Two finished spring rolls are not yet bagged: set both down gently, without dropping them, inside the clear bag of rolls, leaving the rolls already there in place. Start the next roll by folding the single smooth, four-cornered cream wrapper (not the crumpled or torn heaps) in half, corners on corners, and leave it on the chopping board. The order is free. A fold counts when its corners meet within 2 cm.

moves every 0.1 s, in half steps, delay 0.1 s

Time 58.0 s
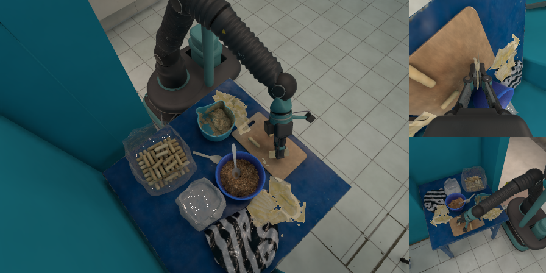C566 R557681315511578438514437423002e484609416

R500500500498500499500
hold
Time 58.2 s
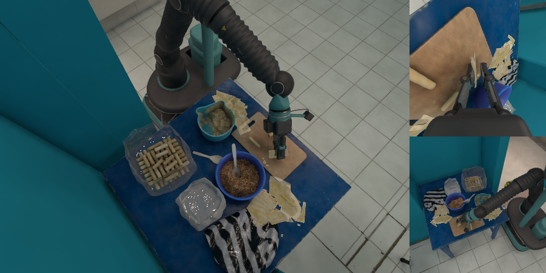C566 R557680315511577437514436425024e484609416

hold
hold
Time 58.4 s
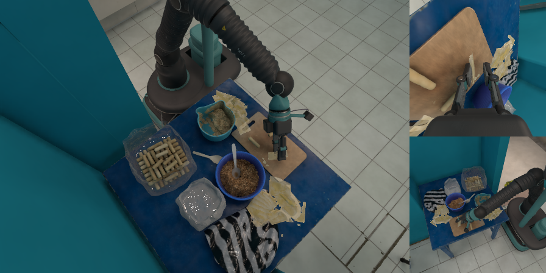C566 R557681315511577437514436425024e484609416

hold
R499498502
R498498508
R498500514
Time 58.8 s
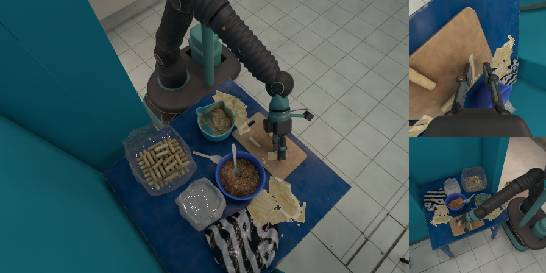C566 R557680315511577437514436425024e484609417

R497500518
R497498518
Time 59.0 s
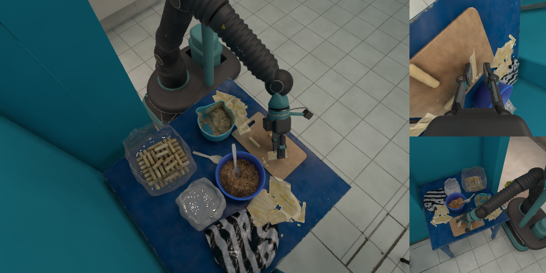C566 R557681317511577437514436425024e483608418

R497498518
R497500516
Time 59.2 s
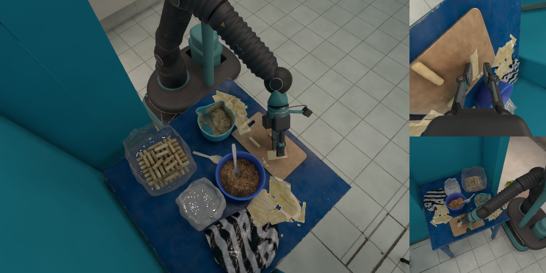C566 R557680319511577437514436425024e483607419

R497500510
hold
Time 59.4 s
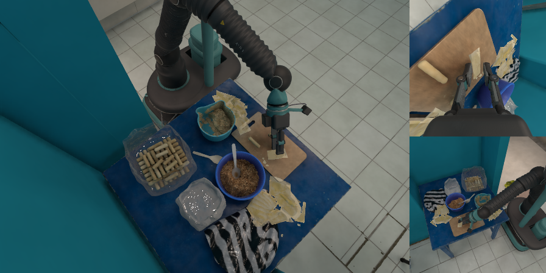C566 R556680320511577437514436425024e482607420

R499500502
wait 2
R499488502505498506503
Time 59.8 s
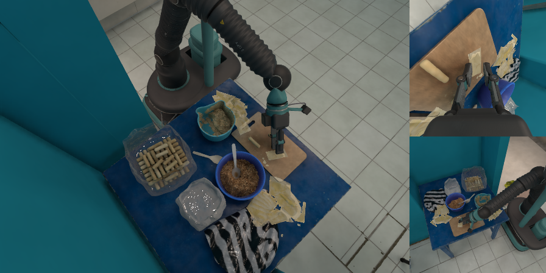C566 R556680320511577437514436425024e482607420

R500476506511496512500
R500468513516492517500
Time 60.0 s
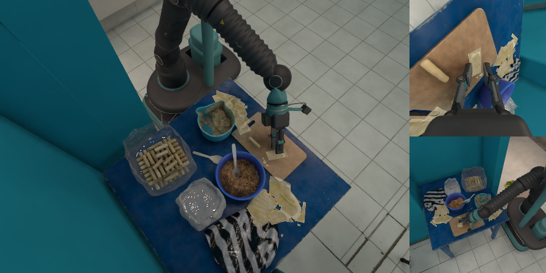C566 R556679321510578439516438423024e483607419

R503470520520490523500
R503478526524488526500
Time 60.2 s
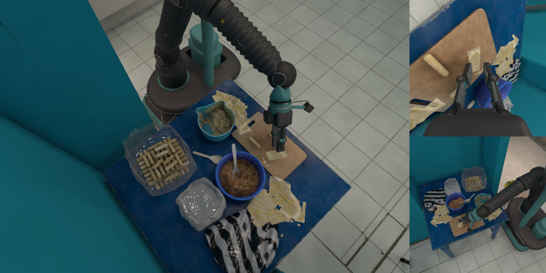C566 R556676322506582444522444420024e484608419

R504490530524488526500
R503498532524488526500
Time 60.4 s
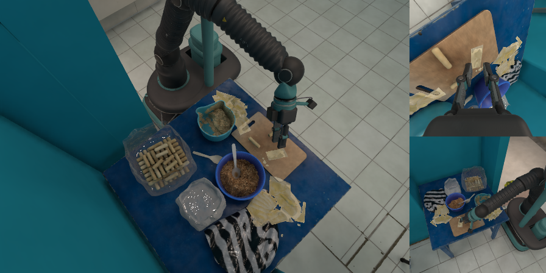C566 R556674324502586449529451418024e485608418

R505500533526488526500
R503502532525488528500
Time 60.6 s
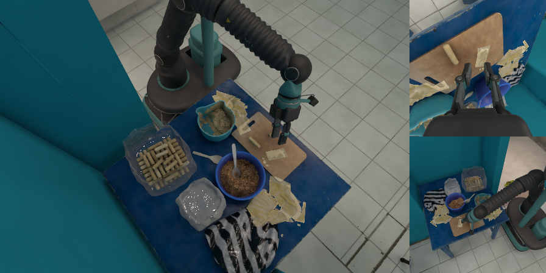C566 R557674328494591458538463415027e489611416

R503500532523490528500
R504500530524490526500
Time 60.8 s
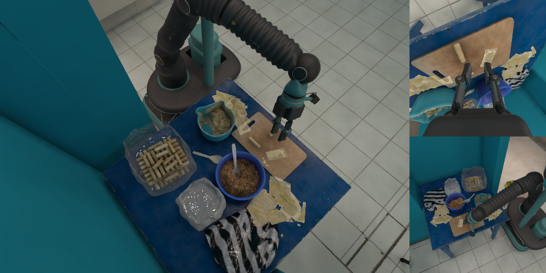C566 R557674332487593466545475414027e492613414

R502500528522490523500
R500500521518492518500
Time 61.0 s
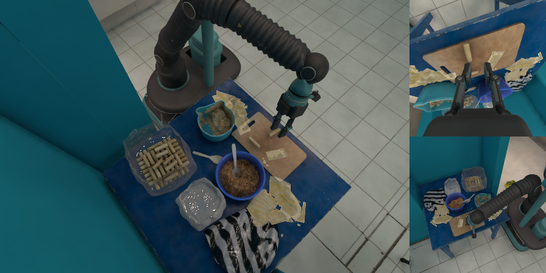C566 R558673335480594473550486415027e496616412

R502500515511496514500
R500500506506498508500
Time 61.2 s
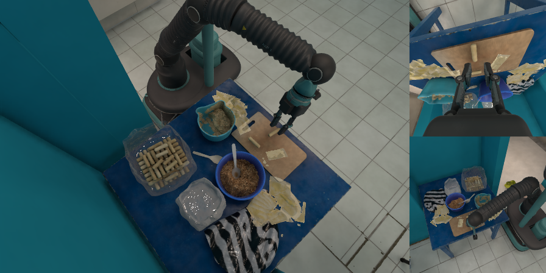C566 R558673337475594477553494415027e498617411

hold
hold
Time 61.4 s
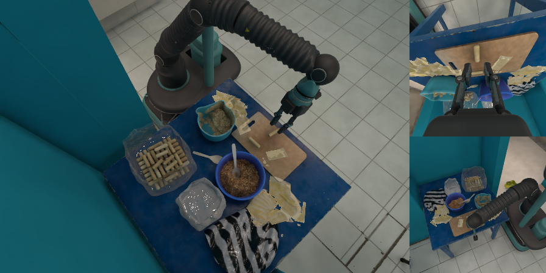C566 R558673337473594479554497416027e498618410

hold
hold
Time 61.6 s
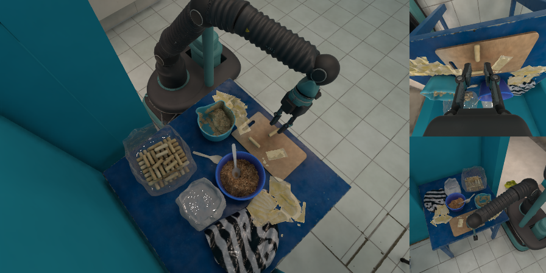C566 R558673337473594479554497416027e498618410

R498514499
R498530499
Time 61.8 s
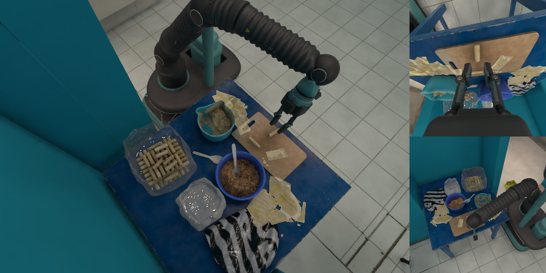C566 R558674337473594479554497416027e498618410

R497538497
R497536497
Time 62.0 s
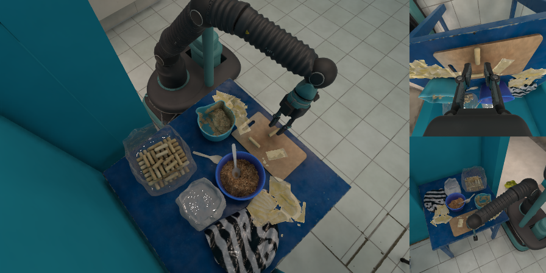C566 R557678337473594479554497416027e498618410

R497528497
R498518499
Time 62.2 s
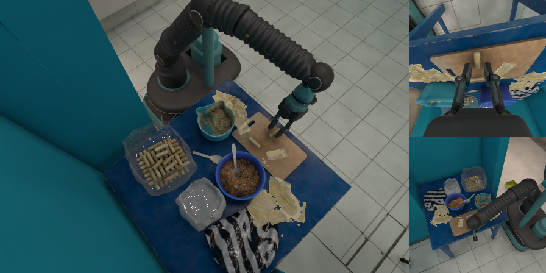C566 R557682337472594479554497416027e499618410

R500508500
hold
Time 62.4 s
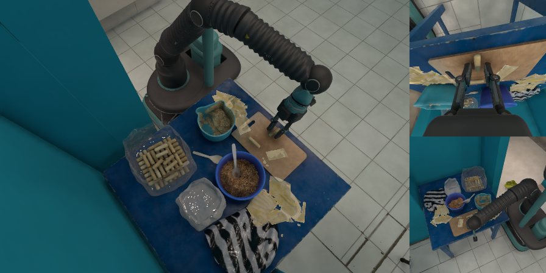C566 R557683337473594479554497416027e499618410

hold
R499500502500500500486
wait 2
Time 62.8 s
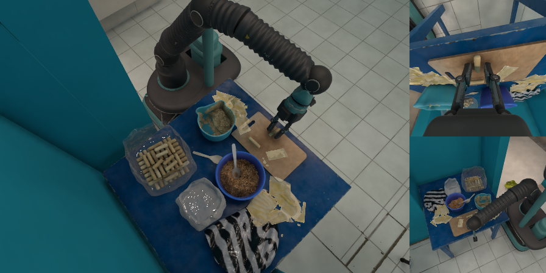C566 R557683337473594479554497416027e499618410

R498498499
hold
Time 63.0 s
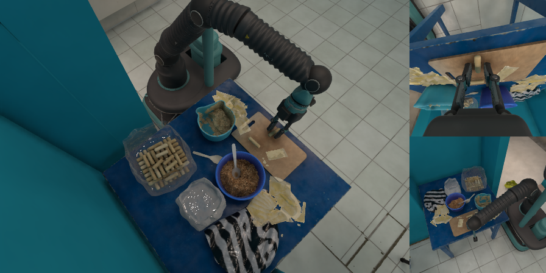C566 R557683337473594479554497416015e499618410

hold
hold
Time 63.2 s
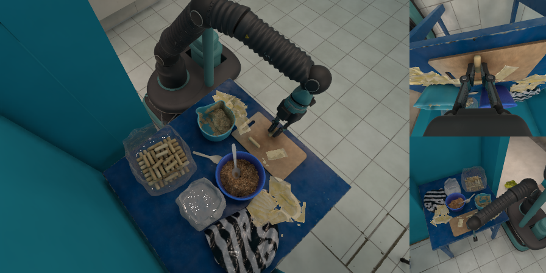C566 R557683337473594479554497416013e498618410

hold
R500492500
R500476500
R500464500
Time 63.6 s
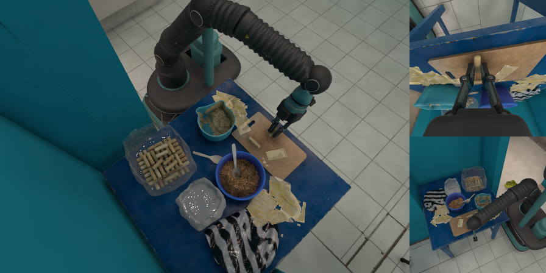C566 R557682337473594479554497416013e498618410

R500462500
R500474500
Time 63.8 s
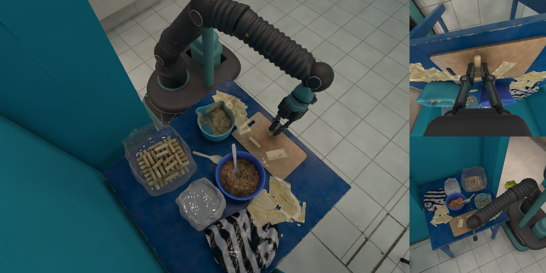C566 R557679337473594479554497416013e498618410

hold
hold
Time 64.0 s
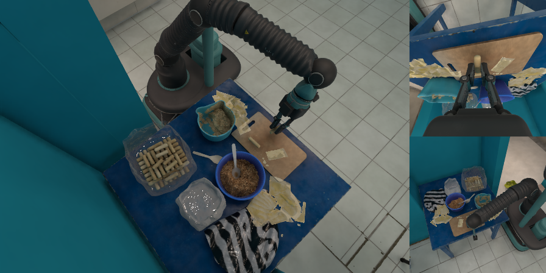C566 R557675337473594479554497416013e498618410

R500498500
hold
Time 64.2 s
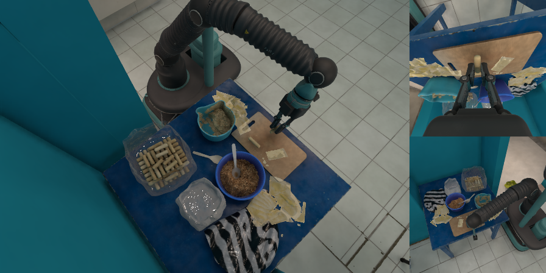C566 R557675337473594479554497416013e498618410

hold
R486482498500498500500
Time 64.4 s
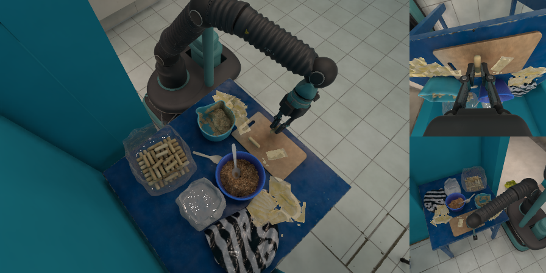C566 R557675337473594479554497416013e498618410

R472460496500494500500
R454436493502490499500
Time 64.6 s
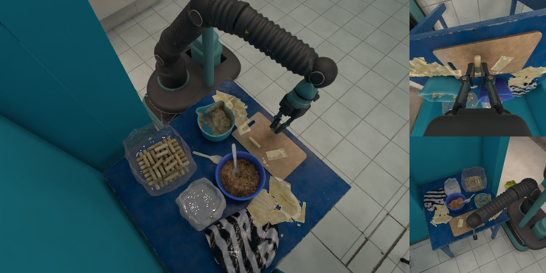C566 R555673336473594479555497416013e496616411

R441424489504486501500
R427422487502484501500
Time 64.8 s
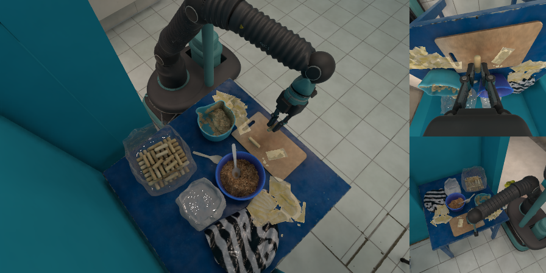C566 R552668336474594479557497418013e494615411

R419428486502482501500
R409440483504480501500
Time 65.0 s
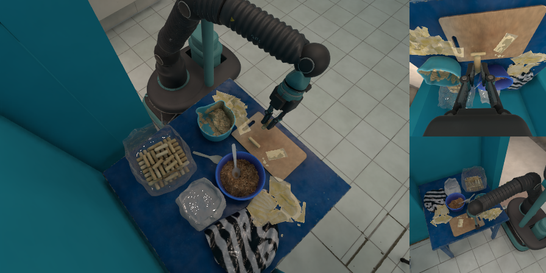C566 R542658334475594477563498422013e486610414

R403452482504480501500
R397464482503480503500
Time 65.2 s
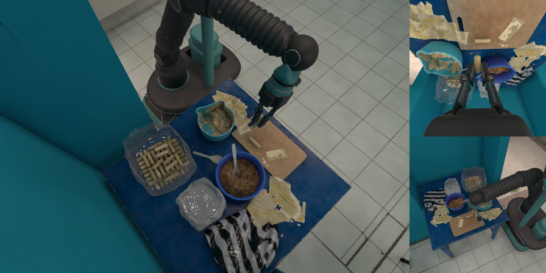C566 R533652332477595477569499427013e480607416

R395476481503478503500
R393486481504478501500
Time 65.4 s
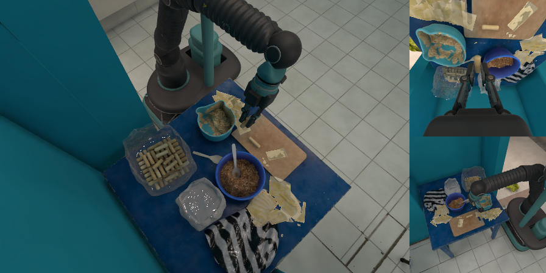C566 R522649330478595477574501432013e473604419

R391490480504478501500
R391492480504478501500
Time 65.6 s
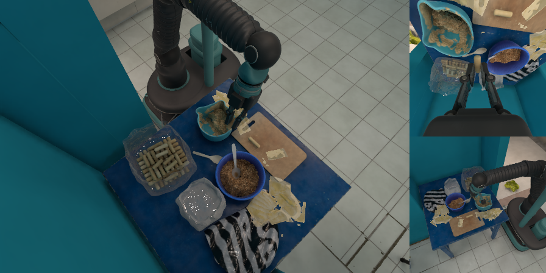C566 R511648328480595476579501439013e468602422

R391494480503478503500
R391494482503478503500
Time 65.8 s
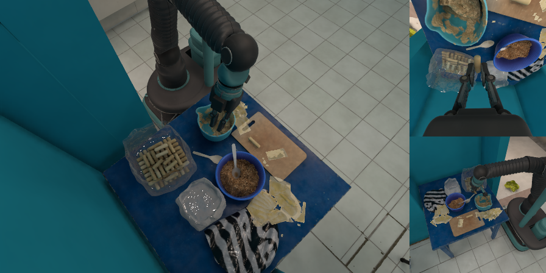C566 R500647326482595476584503445013e463601424

R391492482504478501500
R391492480504478501500
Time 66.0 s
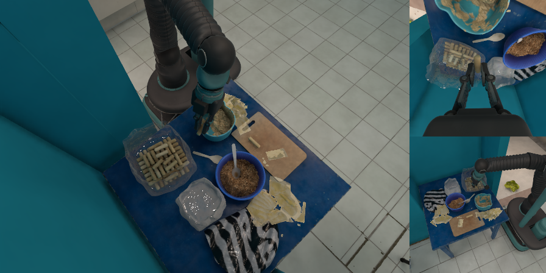C566 R488647324483596476588504452013e459600426

R393494481503478503500
R396502480503478503500
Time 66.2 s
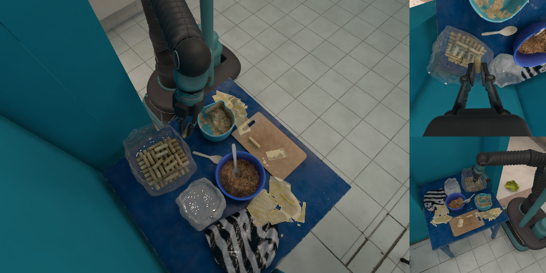C566 R477646321485596476591504460013e456600427

R403514482504480501500
R427540487502486501500
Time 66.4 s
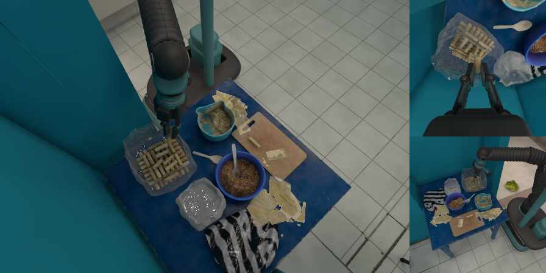C566 R466646319486596476594505467013e454600427

R457566491499492502500
R481578494499496502500
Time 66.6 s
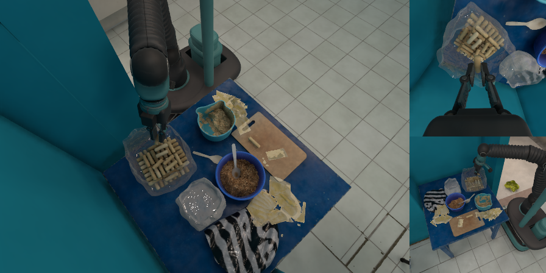C566 R459651318488596476596505472013e453600427

R495580496
R499576498
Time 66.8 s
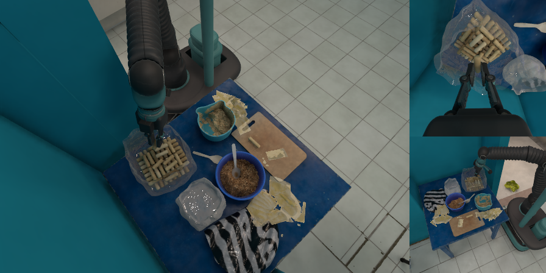C566 R458660317487596476596506473013e453600427

R498568499
R498548499
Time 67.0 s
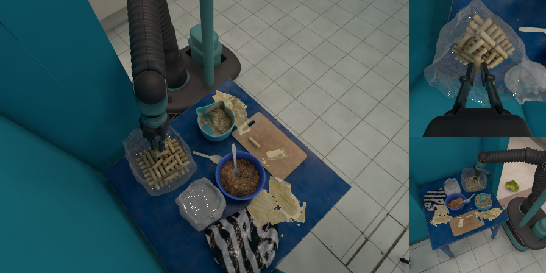C566 R458668317487596476596506473013e453600426

R500528500
R500512500
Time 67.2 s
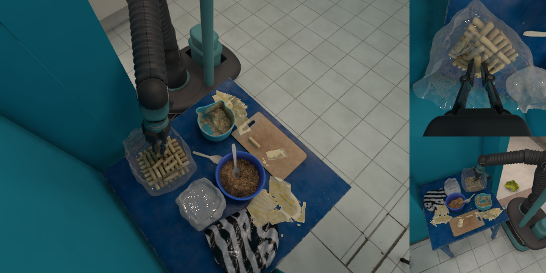C566 R458672317487596476596506473013e453600425

hold
hold
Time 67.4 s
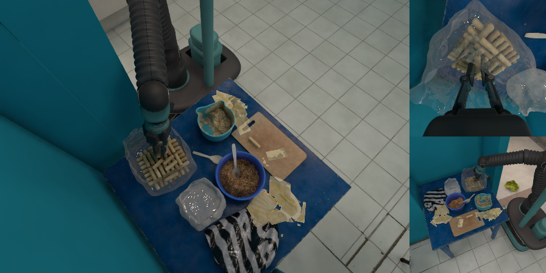C566 R458673317487596476596506473013e453600425

hold
R501500504
R500500506500500500508
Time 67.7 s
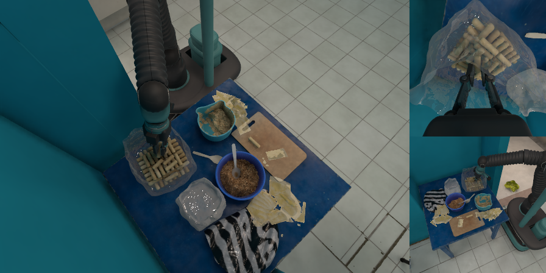C566 R458673317487596476596506473013e453600425

hold
R499498502
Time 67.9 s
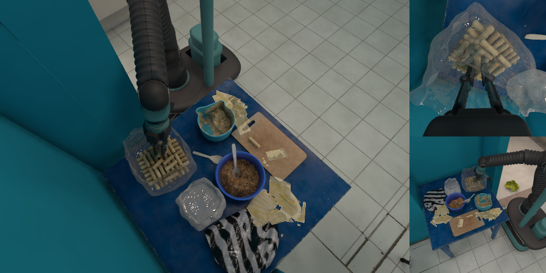C566 R458673318487596476596506473013e453600426

hold
hold
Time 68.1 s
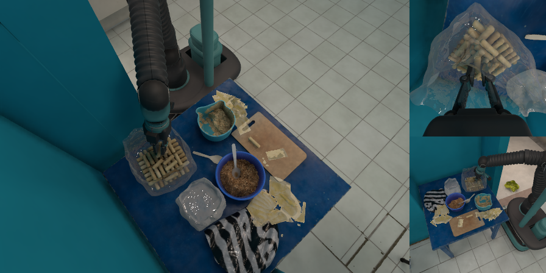C566 R458673318487596476596506473021e453600426

hold
hold
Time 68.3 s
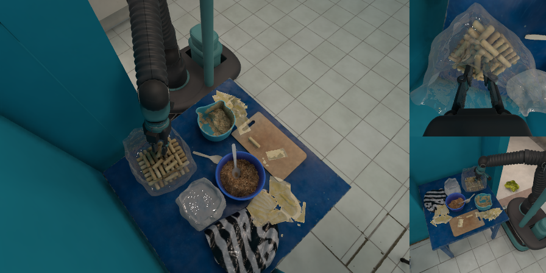C566 R458673318487596476596506473021e453600426

hold
R499496502
R499476502
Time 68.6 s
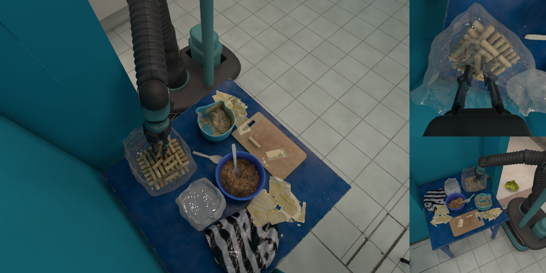C566 R458673318487596476596506473021e453600426

R500450500
R502418501
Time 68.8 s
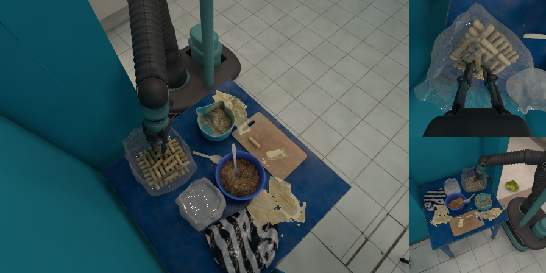C566 R458668318487596476596506473021e453600427

R505400504500498500506
R523396507500492500500
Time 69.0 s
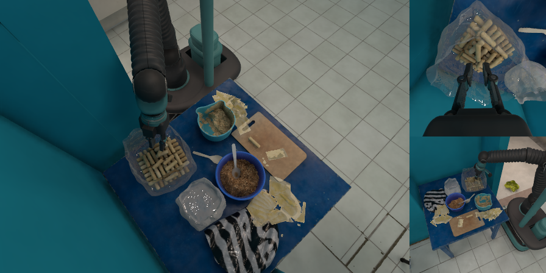C566 R458658318487596476596506473021e453599428

R548412508498484499500
R576448510499472498500
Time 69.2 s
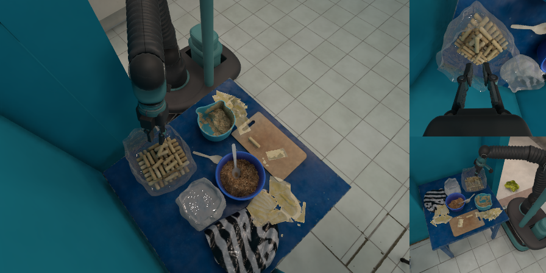C566 R462648319489596475597506478022e453599429

R595484509499464498500
R605504510499460498500
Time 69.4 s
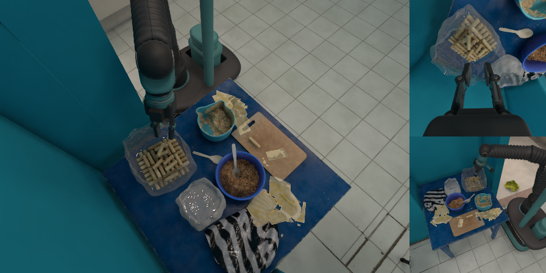C566 R472646320493596473599505490027e455599430

R607508511497460495500
R607508511497460495500
